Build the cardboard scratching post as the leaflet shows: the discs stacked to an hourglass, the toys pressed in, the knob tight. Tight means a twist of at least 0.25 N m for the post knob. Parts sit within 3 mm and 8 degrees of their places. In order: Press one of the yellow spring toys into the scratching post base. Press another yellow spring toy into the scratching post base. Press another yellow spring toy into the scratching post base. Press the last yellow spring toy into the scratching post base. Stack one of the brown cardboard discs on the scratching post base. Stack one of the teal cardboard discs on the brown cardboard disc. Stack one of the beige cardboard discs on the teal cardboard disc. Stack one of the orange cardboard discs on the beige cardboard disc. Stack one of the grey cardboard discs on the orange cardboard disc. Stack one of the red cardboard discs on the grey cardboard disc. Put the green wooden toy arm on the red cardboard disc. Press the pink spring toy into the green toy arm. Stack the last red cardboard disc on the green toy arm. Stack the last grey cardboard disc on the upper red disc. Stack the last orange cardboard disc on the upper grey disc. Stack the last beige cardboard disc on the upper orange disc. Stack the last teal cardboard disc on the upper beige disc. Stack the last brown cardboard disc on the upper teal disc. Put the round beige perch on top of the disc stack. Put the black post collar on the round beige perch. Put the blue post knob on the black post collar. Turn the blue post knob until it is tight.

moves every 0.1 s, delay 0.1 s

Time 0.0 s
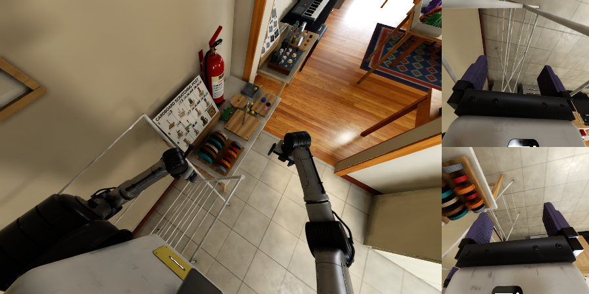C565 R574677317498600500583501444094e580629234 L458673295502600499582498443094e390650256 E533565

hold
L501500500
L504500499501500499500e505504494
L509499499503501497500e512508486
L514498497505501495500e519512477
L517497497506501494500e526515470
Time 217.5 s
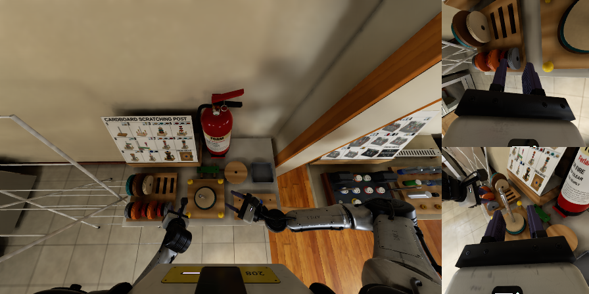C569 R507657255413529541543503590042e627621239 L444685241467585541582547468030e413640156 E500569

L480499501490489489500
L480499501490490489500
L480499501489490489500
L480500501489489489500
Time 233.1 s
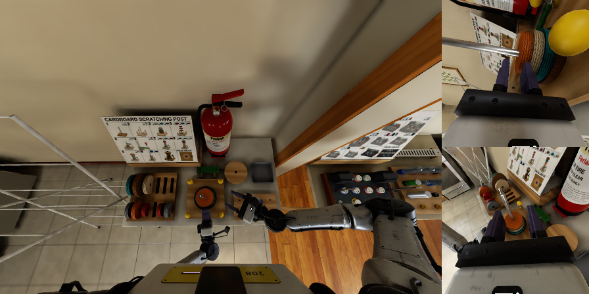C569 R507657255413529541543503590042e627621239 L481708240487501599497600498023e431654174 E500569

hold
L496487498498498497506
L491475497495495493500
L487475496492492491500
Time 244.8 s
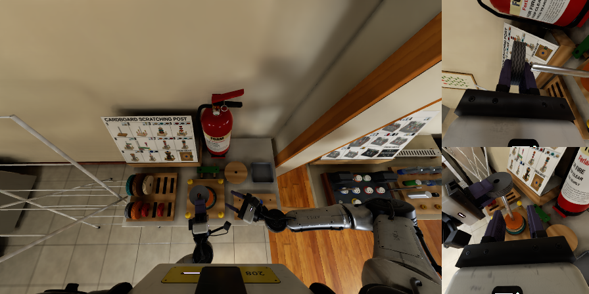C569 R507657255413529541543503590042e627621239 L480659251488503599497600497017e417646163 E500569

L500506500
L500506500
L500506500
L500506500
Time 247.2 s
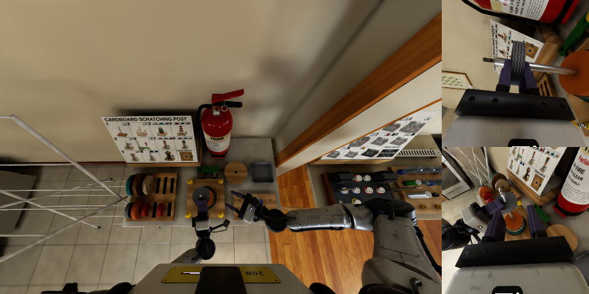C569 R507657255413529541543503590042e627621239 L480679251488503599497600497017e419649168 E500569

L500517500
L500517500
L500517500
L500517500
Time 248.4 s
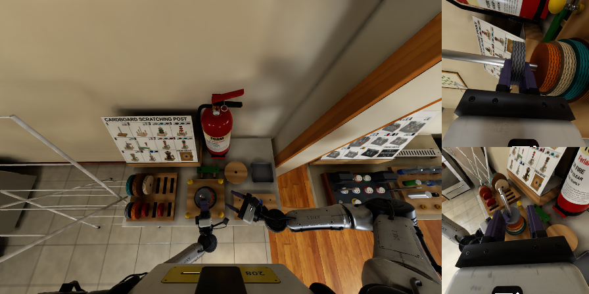C569 R507657255413529541543503590042e627621239 L480701250488502599497600497017e426654176 E500569

L500506500
hold
hold
L500500500500500500515
L500500500500500500506
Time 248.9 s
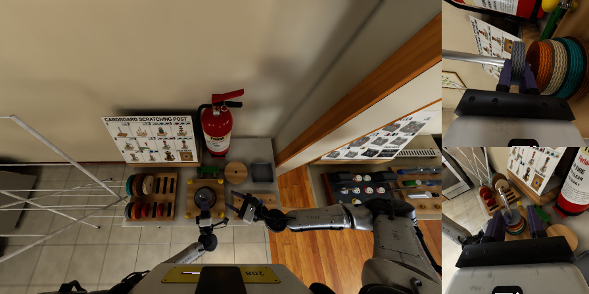C569 R507657255413529541543503590042e627621239 L480702250488503599497600497017e427654177 E500569

hold
hold
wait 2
L500500499
L501500494
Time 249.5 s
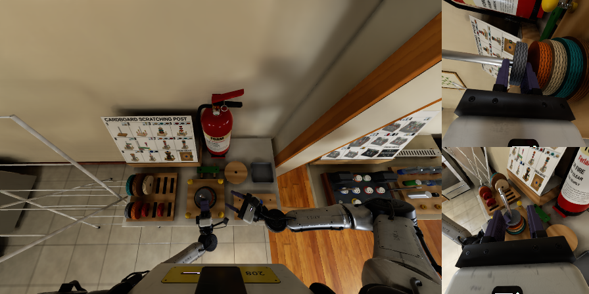C569 R507657255413529541543503590042e627621239 L480702250488503599497600497024e427654177 E500569

L502499488
L502499484
L502499485
L502500485
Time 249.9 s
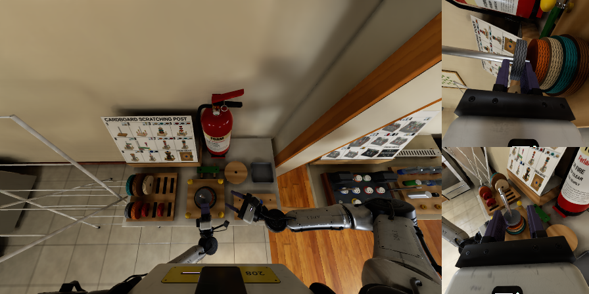C569 R507657255413529541543503590042e627621239 L481702246488503599497600497024e427653174 E500569

L502500486
L501500491
hold
hold
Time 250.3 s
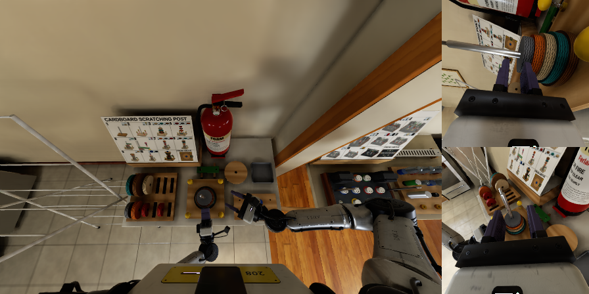C569 R507657255413529541543503590042e627621239 L481702241488503599497600497023e427652172 E500569

hold
L496490495497497497506
L491481491494494493500
L486481490492491490500
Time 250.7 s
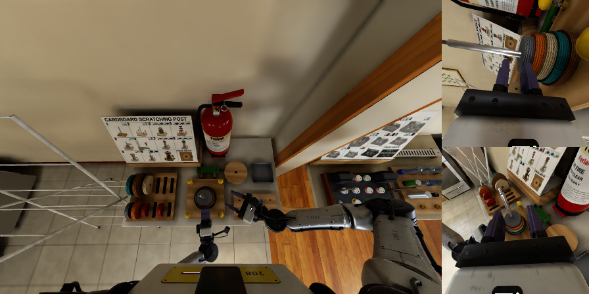C569 R507657255413529541543503590042e627621239 L480699240485506599500600494023e425650168 E500569

L485485495490490489500
L484488498490490488500
L483490499490490488500
L482492499490489489500
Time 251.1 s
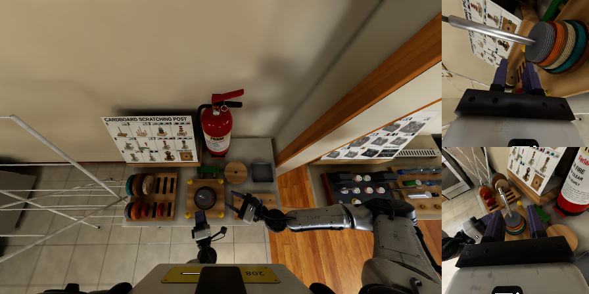C569 R507657255413529541543503590042e627621239 L473693238474523594519596481029e422646160 E500569

L482492500490489489500
L482493501490489488500
L481494502490489488500
L481496502490490488500
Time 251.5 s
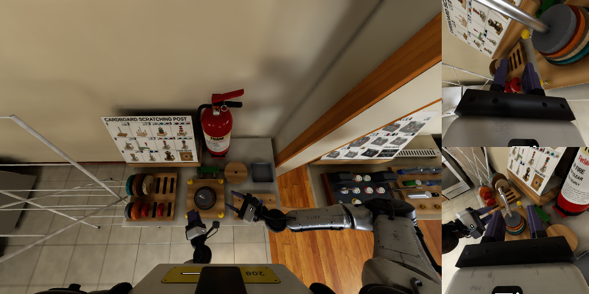C569 R507657255413529541543503590042e627621239 L466689238465543583539588472029e421642154 E500569

L481496502490490488500
L481496501489489489500
L481495501489489489500
L481496501490490488500
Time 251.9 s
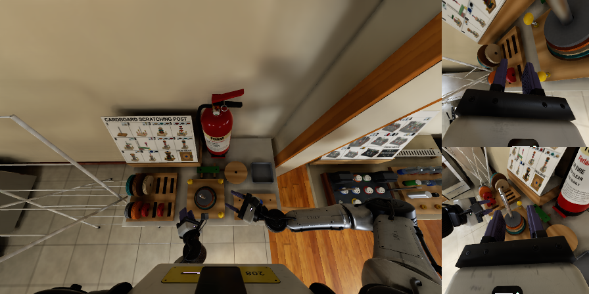C569 R507657255413529541543503590042e627621239 L456687239462563568561572466029e420640151 E500569

L481497501490490488500
L481497502490489489500
L481498502489489489500e493501504
L481499502489489488500
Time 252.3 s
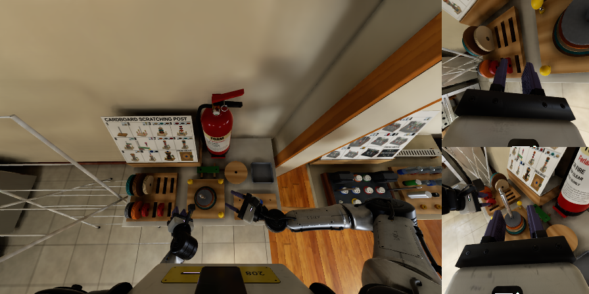C569 R507657255413529541543503590042e627621239 L449685240465577553575557467029e418639151 E500569

L481499503490490488500
L483500502490490488500
L483501502490489489500
L482501501489489489500
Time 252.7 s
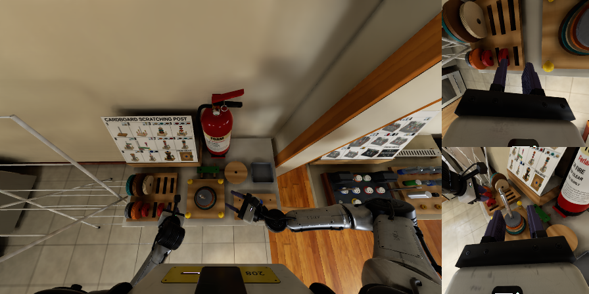C569 R507657255413529541543503590042e627621239 L441685241473590536589537472029e415640154 E500569

L482502500489490488500
L482503500490490488500
L483504500490489488500
L483505499489489488500
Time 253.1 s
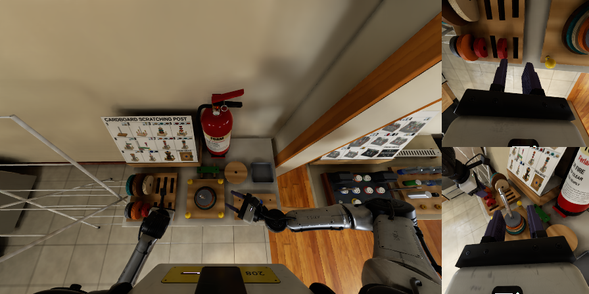C569 R507657255413529541543503590042e627621239 L433686241486597518597517483029e412641157 E500569

L482506499489490489500
L480510499491491490500
L478515498493492492500
L477525496496496496500
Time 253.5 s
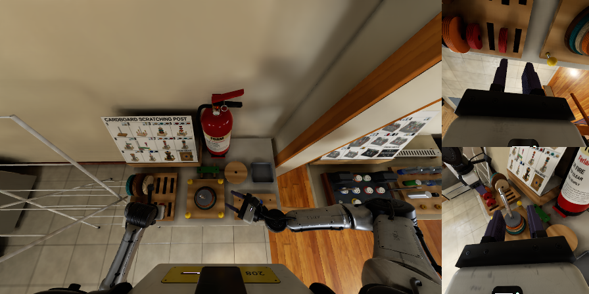C569 R507657255413529541543503590042e627621239 L424690241500600503600500496029e409642160 E500569

L478535496
L485541497500500500500
L493540499
L498525500500500500500
